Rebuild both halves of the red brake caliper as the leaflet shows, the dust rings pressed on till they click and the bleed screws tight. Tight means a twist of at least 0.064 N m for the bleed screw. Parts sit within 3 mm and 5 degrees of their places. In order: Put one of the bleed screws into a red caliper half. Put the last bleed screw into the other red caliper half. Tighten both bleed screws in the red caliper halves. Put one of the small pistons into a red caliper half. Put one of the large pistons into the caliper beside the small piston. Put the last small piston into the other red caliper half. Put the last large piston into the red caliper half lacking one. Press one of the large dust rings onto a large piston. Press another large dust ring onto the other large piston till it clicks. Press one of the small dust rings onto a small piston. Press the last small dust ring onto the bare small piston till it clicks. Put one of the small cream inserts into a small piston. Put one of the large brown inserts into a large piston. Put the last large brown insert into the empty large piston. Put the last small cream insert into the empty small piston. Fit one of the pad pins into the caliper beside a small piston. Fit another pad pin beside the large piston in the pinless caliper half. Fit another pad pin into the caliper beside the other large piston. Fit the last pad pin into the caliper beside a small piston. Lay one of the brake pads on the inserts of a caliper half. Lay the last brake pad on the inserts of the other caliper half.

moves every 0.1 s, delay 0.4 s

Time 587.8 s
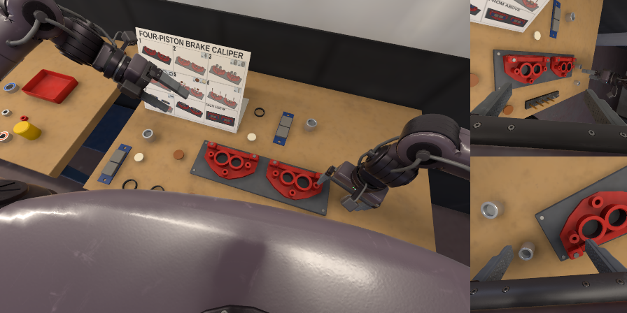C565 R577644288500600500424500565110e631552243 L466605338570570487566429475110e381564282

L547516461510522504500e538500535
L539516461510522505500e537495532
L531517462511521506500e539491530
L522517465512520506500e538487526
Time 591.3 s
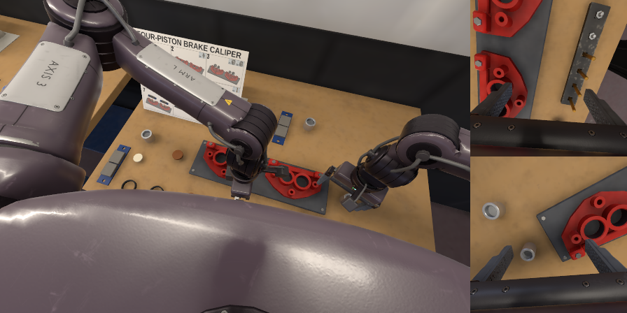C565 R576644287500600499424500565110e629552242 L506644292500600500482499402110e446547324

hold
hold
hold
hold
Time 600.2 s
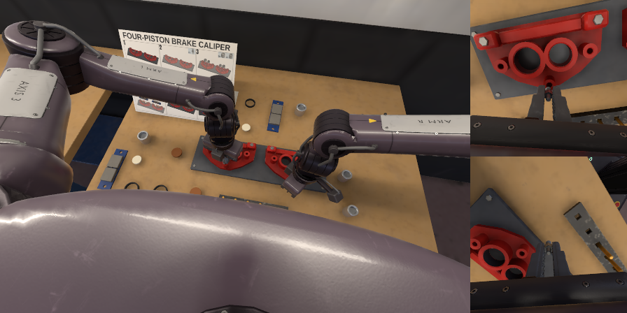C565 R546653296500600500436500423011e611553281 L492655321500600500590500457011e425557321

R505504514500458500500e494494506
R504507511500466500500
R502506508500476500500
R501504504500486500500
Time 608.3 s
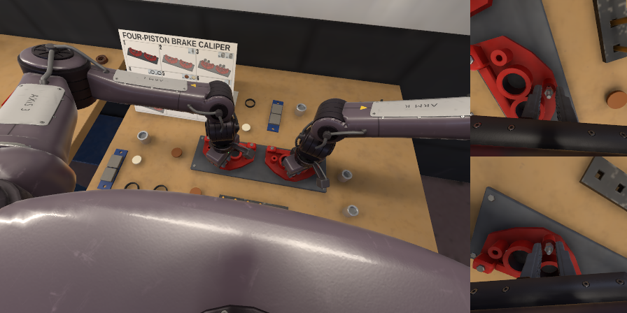C565 R551660310500600500407500462021e606547285 L492660320500600500443500417021e423565319

R500500499500447500500 L500499499500447500500e502498501
R500500499500456500500 L499500498500455500500
R499499499500467500500 L500499499500467500500e501501500
R499499498500482500500 L499500499500482500500
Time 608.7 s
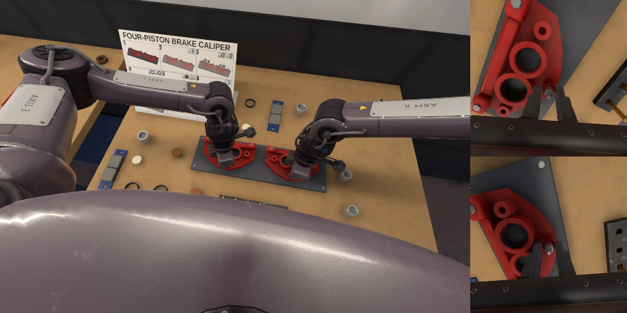C565 R551660310500600500476500403021e606547285 L492660320500600500533500406021e423565319

R500499499500494500500 L500499499500494500500
hold
R500499499500500500479 L500499499500500500479
R500499499
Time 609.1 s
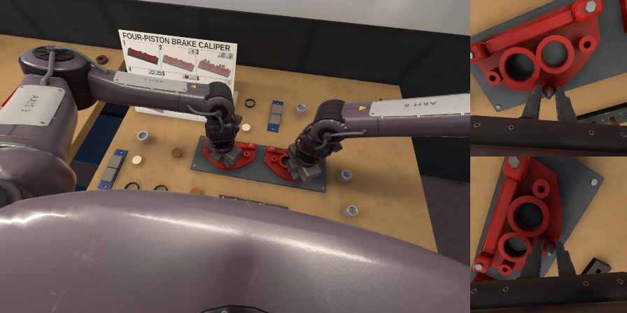C565 R551660310500600500541500409021e605546286 L492660320500600500585500447021e423565319

hold
hold
hold
hold
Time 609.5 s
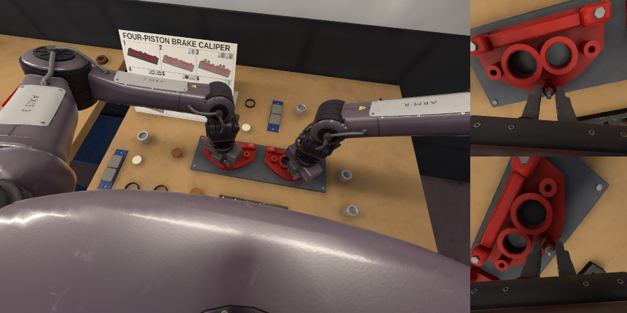C565 R551660310500600500547500411021e605545286 L492660320500600500588500452021e423565319

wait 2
R499500500500524500500 L499500499500524500500
R499500500500547500500 L499500499500547500500
R499500500501554500500 L499500499500554500500e506487505
R499500500501555500500 L499500499500555500500
R499500500501555500500 L499500499500555500500
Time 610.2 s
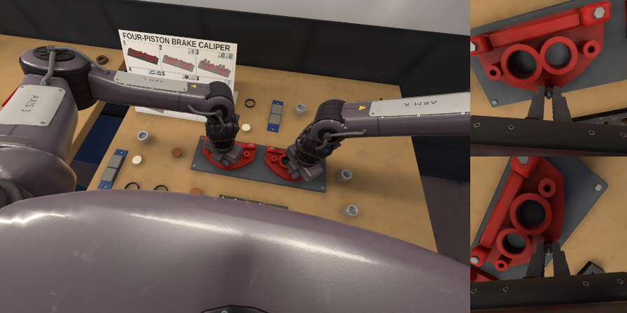C565 R551660310500600500546500411011e605545286 L492660320500600500588500452011e423565319

R499500500500556500500 L499500499500555500500
R499500500500555500500 L499500499501555500500e507486504
R499500501501555500500 L499500499500555500500
R499500501501555500500 L499500499500554500500
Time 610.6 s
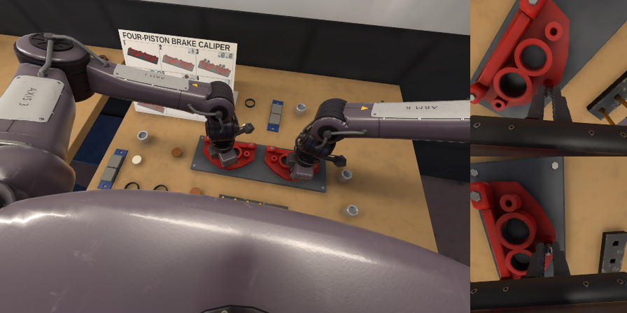C565 R551660310500600500473500404011e608550284 L492660321500600500530500405011e425560321

R499500501500556500500 L499500499500555500500
R499500501500555499500e499508499 L499500499500555500500e509487504
R499500501501555499500 L499500499500555500500
R499500501501555500500 L499500499500555500500e510486503
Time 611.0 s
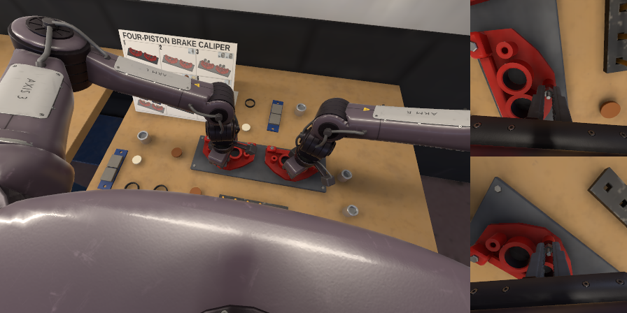C565 R551660310500600500411500455011e610556282 L492660321500600500449500414011e427555322

R499500501501555500500 L499500499500555500500
R500500500501555500500 L499500499500555500500e505495501
R500500500501555500500 L499500499500555500500e499503500
R500500500500555499500 L499500499500555500500e500502500
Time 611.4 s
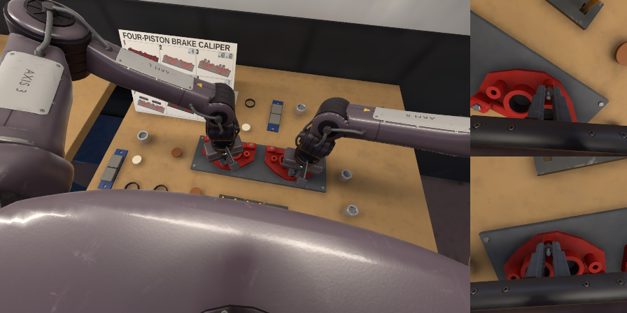C565 R551660310500600499407501536011e610560280 L492660321500600500402500479011e431550323

R499500500500556500500e499505499 L499500499500555500500e500500500
R499500500500556500500e499498502 L499500499500555500500e501499500
R499500500500555500500 L499500499500555500500e500500500
R499500500500555500500e499503500 L499500499500555500500e501500500
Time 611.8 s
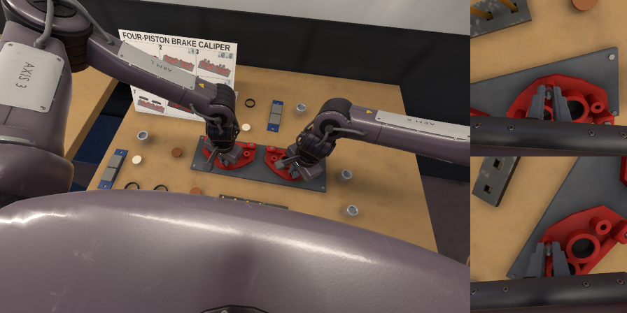C565 R551660310500600500464500593011e612565277 L492660321500600500419500559011e433547324

R500500500500555500500e498499502 L499500499500555500500e499502501
R500500500500555500500 L499500499500555500500
R499500500500553499500 L499500499500553500500e499502500
R499500500500545500500 L499500499500545500500
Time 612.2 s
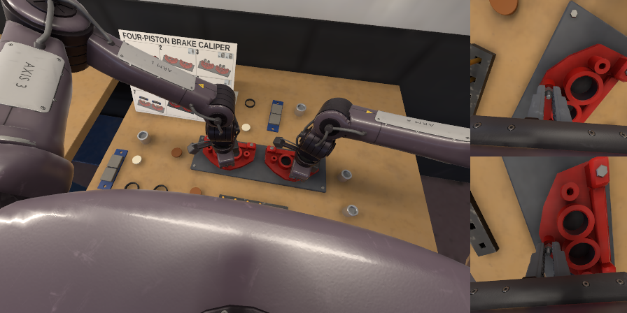C565 R551660310500600500545501589011e612566277 L492660321500600500489500599011e433546324

R499500500500534500514 L499499499500534500515
R499500500501519500510 L499499499500518500510
L499499499500506500500
hold
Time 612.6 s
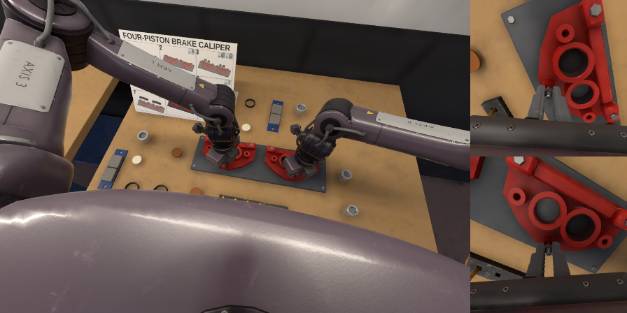C565 R551660310499600500593501537011e612567276 L492660321500600500558500582011e433546324

hold
hold
hold
hold
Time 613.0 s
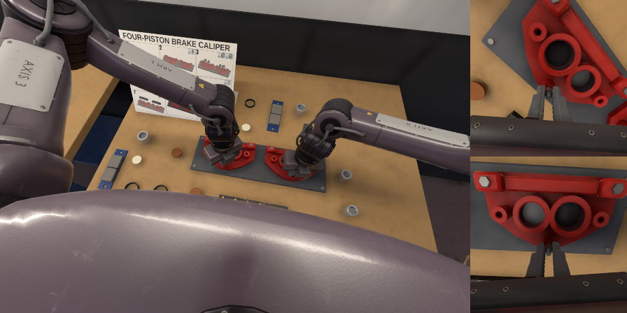C565 R551660310500600500600500495012e612569275 L492661321500600500586500551011e433545324

R500499499
L500500500
hold
R499499499500496500500 L500500499500496500500
R499499499500477500500e498494505 L499499499500477500500
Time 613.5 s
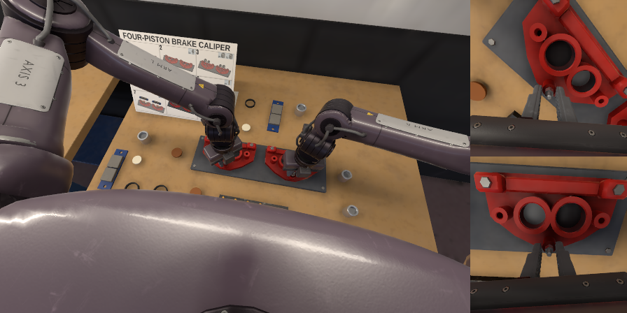C565 R551661310500600500600500496021e612569275 L492660320500600500586500551021e433545323

R499499499500456500500 L499499499500456500500
R500499499500447500500 L499500499500447500500
R500500499500445500500e497491506 L499500499500445500500
R500500499500445499500 L500500499500445500500
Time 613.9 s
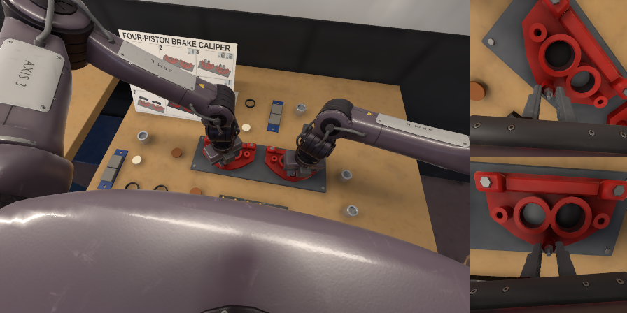C565 R551661310500600500600500496021e612569275 L492661321500600500585500552021e434545323

R499499499500445500500 L500499499500445500500
R499499498500445500500e497491506 L499499499500445500500
R500499498500445500500 L499500499501445500500
R499499499500445500500 L500500499501445500500
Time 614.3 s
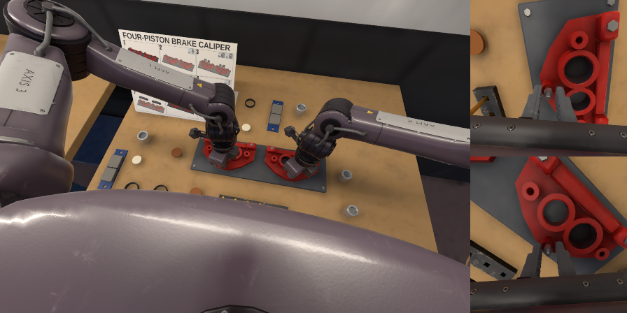C565 R551660310499600500575501566021e612565277 L492660320500600500527500596021e430551323

R500499500500445500500e496488507 L500499499500445500500
R500500499500446500500 L499499499500445500500
R500499499500445500500 L499500499500445500500e498508498
R499499499500445500500 L499500499500445500500
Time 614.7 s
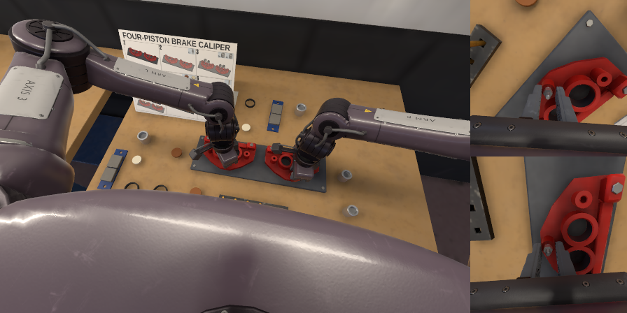C565 R551660310500600499502501600021e611561279 L492660320500600500447500585021e426557321

R500499499500445500500 L500499499500445500500
R500500499500445500500e496488506 L500500498500445500500e500507498
R500499499500445501500 L500500499500445500500e502501500
R499499499500445501500 L500499499500446500500
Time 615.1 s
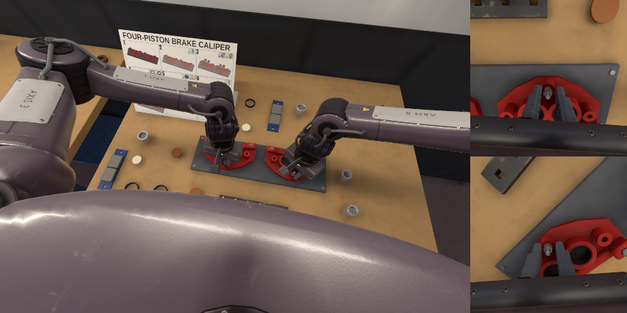C565 R551660310500600499427501569021e609556282 L492660320500600500401500517021e424562320

R499500499500445500500 L500499499500445500500e502499501
R500499499501446500500e497493503 L499500499500445500500
R500499499500446500500e499497501 L500499500500445500500e502498501
R500500499500445500500 L500499499500445500500e502499501
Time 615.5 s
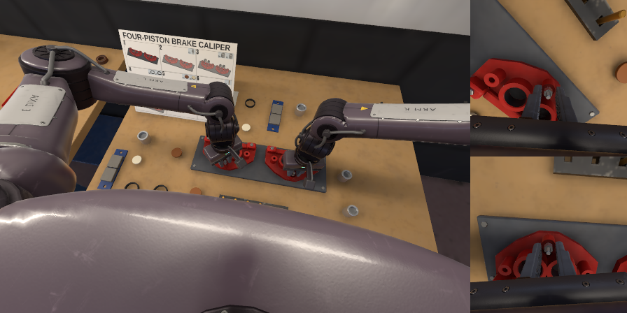C565 R551660310501600500400501503021e608551284 L492660320500600500415500447021e423565319

R500500499500445500500e499499502 L500499499500446500500
R500499499500445500500e500501500 L499500498500445500500e501499501
R500499499500447500500e502503499 L499500499500446500500
R499499499500456500500 L500499499500456500500
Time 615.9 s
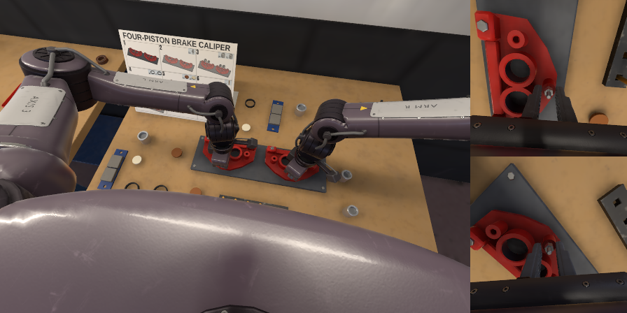C565 R551660310500600500438500421021e607548285 L492661320500600500493500400021e423565319

R500499499500467500500 L499500499500467500500
R499499499500481500500 L500499500500482500500
L500499499500494500500
R500500499
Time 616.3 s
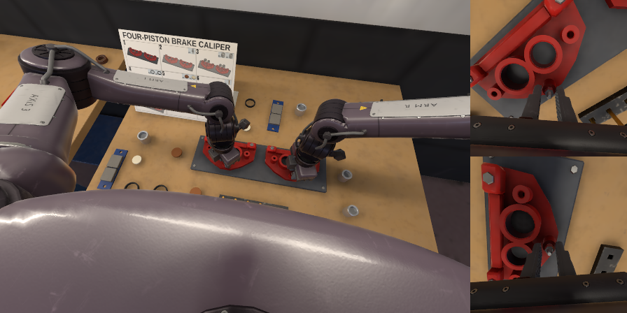C565 R551660310500600500516500401021e606548285 L492660320500600500568500427021e423565319

R500500499500501500479 L500500499500500500479
hold
R500499499500500500500
L499499499
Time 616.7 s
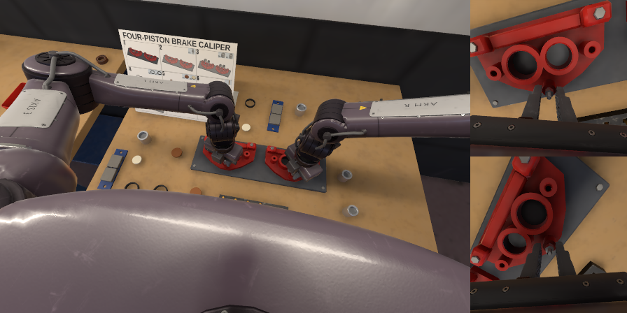C565 R551660310500600500547500411021e606546286 L492660321500600500587500451021e423567318

hold
hold
L499499499
hold
